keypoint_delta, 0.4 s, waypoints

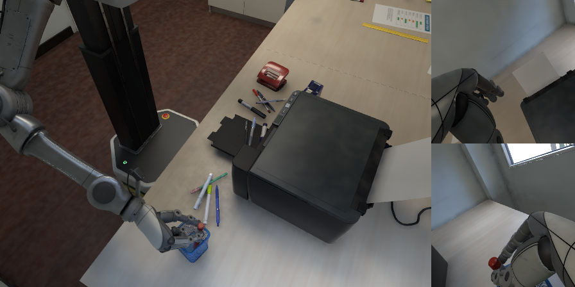R -46 696 270, 81 52 25, 29 0 -96, 3, tips 16 37 134, 17 64 136, 7 48 71, -11 46 63. L 250 265 676, 0 100 0, -88 0 48, 104, tips 9 10 133, 25 -112 135, 6 -113 135, -11 -113 131. Camera 829, 0 79 61, 100 0 0

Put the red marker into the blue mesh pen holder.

R499508500500501495498501504t502505499i501495499m500500499r500500499 L500500500500500500500500500
